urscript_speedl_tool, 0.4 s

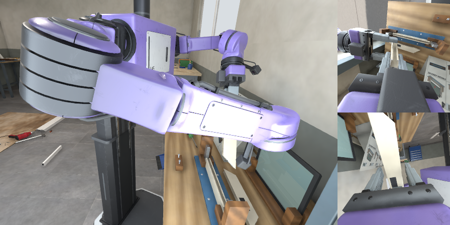R 208 218 470, 3 42 91, -100 0 3, 60. L 207 167 500, -1 91 -42, 3 42 91, 22. Base. Camera 496, 2 37 93, 100 -5 0

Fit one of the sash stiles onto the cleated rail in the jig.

speedl(in_tool([-0.002, 0.002, -0.036, 0.00, 0.00, 0.00]), a=5) # right
rq_move(64) # right
speedl(in_tool([0.000, 0.002, 0.000, 0.00, 0.00, 0.00]), a=5) # left
rq_move(253) # left
set_base([0.000, 0.000, 0.000])
